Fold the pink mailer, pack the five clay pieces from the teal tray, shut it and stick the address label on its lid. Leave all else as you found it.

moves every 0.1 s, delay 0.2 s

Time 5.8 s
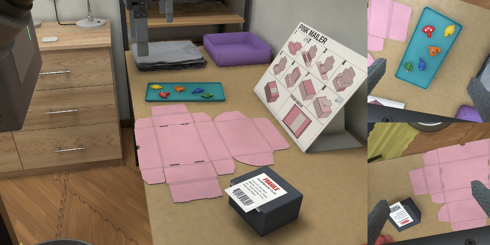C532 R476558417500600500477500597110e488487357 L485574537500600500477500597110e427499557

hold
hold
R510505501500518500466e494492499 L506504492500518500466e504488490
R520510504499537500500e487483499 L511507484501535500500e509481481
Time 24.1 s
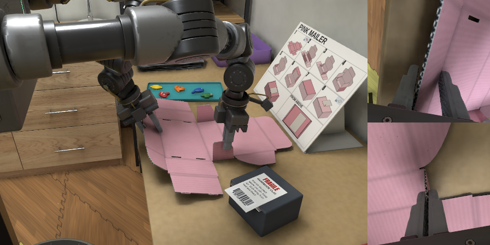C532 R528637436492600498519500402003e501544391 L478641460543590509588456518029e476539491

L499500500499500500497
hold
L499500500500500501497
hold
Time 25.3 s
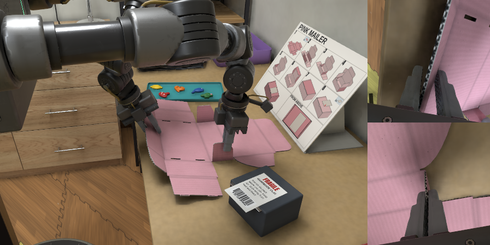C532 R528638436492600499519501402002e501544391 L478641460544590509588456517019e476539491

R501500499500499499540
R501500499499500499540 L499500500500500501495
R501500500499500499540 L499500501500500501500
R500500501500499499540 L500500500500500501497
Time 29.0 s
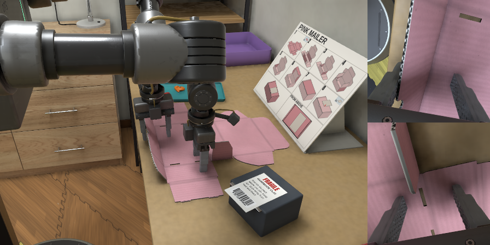C532 R511647433500600500520500402062e504549380 L479643461505600501598495520062e473540511

L512483504501500493500
L520485505502500489500
L526487506503500487500
L527493505502500489500e500491495
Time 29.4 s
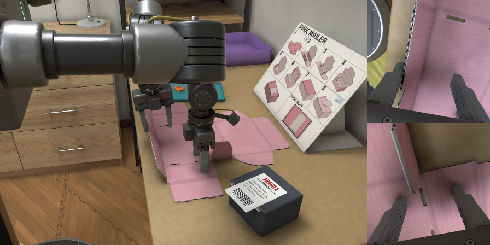C532 R511647433500600500520500402062e504549380 L481636462513599502597487519062e472535511

L527500505501500493500
L526506505
L522511504
L517514503
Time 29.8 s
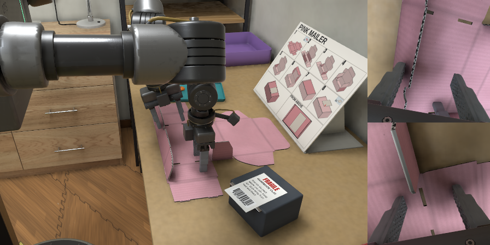C532 R511647433501600500519500402062e504549380 L491634465525597505595474519062e472531510

L511513502500500500500
L508513501
L508515502500500500500
L508517502
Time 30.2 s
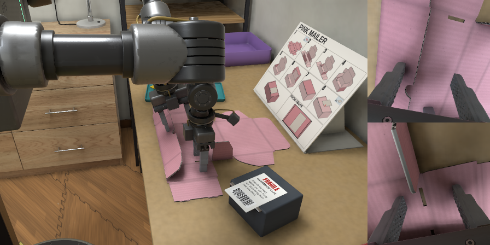C532 R511647433501600500519500402062e504549380 L496637465524597505595475519062e472535511

L508519502
L508520502500499499500
L508519502
L507518502
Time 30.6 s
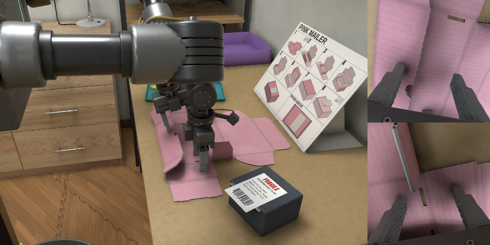C532 R510647433501600500519500402062e504549380 L497639466522597504596477518062e473536512

hold
hold
hold
hold
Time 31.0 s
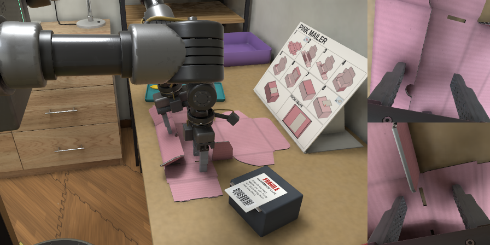C532 R510647433501600500519500402062e504549380 L498640466521598504596479519062e473537512

hold
hold
hold
hold
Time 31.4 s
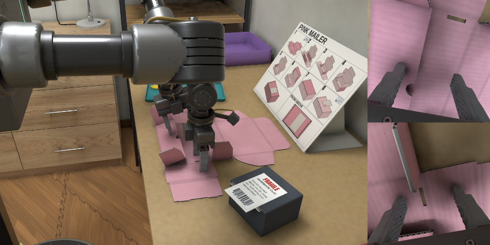C532 R510647433501600500519500402062e504549380 L498641466522597504596477519062e473538511

hold
L496495500501500497500
L489481499500501497500
L478473499498501500500e495475509
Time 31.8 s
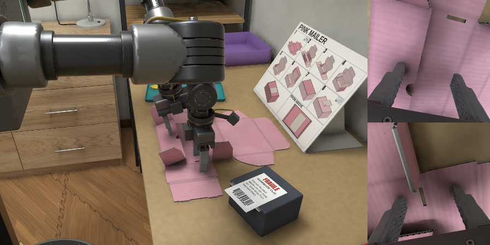C532 R510647433501600500519500402062e504549380 L498641466523597504595477519062e473538511

R499503499 L470472501496501505500
R494486501500501500500 L468475509490504514500
R489467502500504501500e502475497 L474478516486510520500
R484461502501516503500 L496485521490524516500
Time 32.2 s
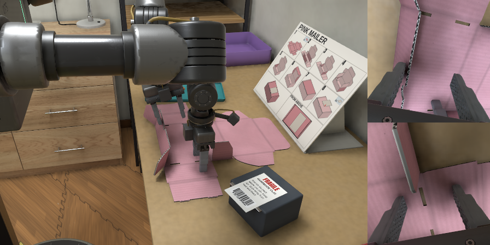C532 R510647433500600500519500402062e504549380 L489630466520598500597481518062e471530515

R480469499503530505500 L519493521495537508500
R480482494504540506500e504494477 L533499518499544503500e502493493
R481490491505544507500e503497475 L538500517501545500500e507490481
R480493493505545508500e503503473 L538501518501545499500e509491476
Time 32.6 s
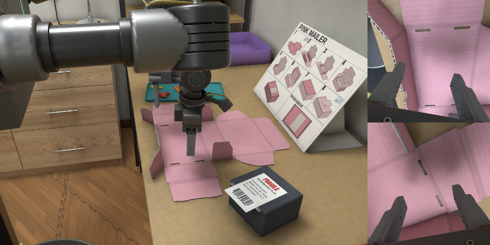C532 R503633434497600504490503401062e505542376 L490625475498599486598500481062e464526530

R479492495505546508500 L538500521500546499500e511498474
R479492496504545508500 L537500521500546499500e512509475
R479492494505545508500 L537502521501545499500e513516473
R475493491505543507500 L533510517501539500500e513523472
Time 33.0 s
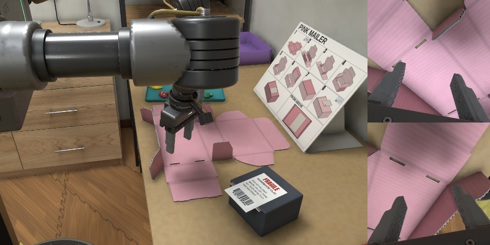C532 R495630431492599515431506427062e506542365 L506625482490599491566500425062e468523521

R469494488504539506500 L526519513501531500500e512530474
R458496484502525504500 L514530508500519499500e507533484
R449500481501511503500 L504534504e503530493
R449509481 L499524502e502518498
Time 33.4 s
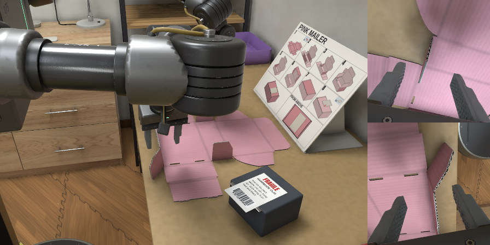C532 R484627427496597525403501477062e506546355 L519630489487599497521500402062e473532510

R458519482 Le501506499
R475534487 L500502499501500500500
R491540493e496540498
R499530497e497527498
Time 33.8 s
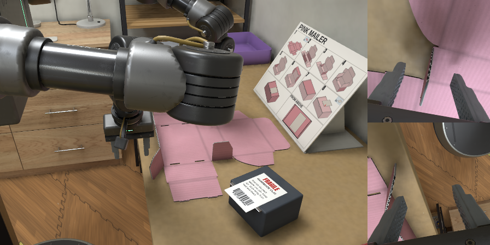C532 R465632419495596526402500482062e505551355 L519638490488599497518499402062e474540508

R500511500500500500500e500511500
L500498501
hold
hold
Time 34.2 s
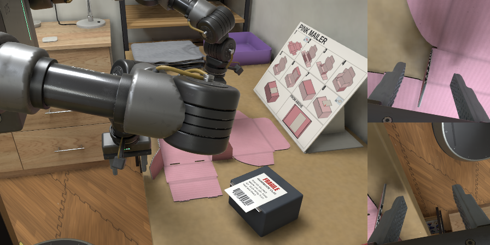C532 R464641418495597526402500482062e504562354 L519638489488599498518500402062e474541508

hold
L500501500
R500500500 L500501500
hold
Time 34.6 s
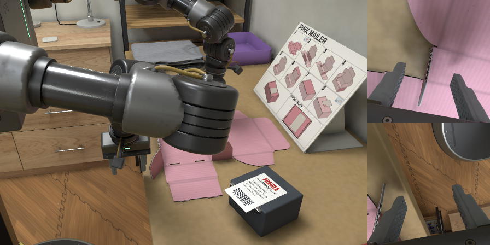C532 R464641418495597526402500482062e504562354 L519638489488599498518500402062e474541508

hold
L501500500500500500460
R500500501500501500500 L501500500500501500460
L500500500500501500460
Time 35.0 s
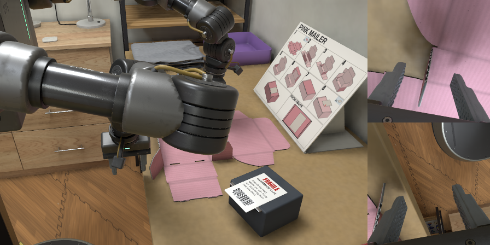C532 R464641418495597526402500482062e504562354 L519638489488599498518500402062e474541508

L500500500500500500460
L500500500500499500460
R502500500 L500500500500500500471
R514500500
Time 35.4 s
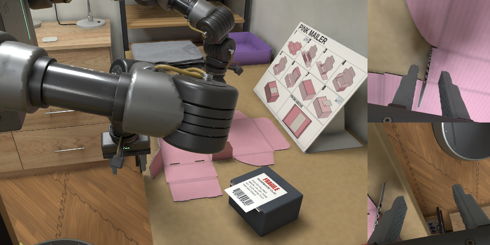C532 R464641419495597526402500483062e504562355 L519638489488599498518500402022e474542507

R527500499
R534500499
R536501500
R535501503
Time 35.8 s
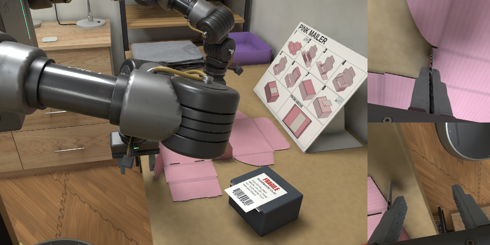C532 R471641418496597526402500483062e504561351 L519638489488599498518500402002e474542507

R533500508
R529499515
R523499523
R512499530e503497529
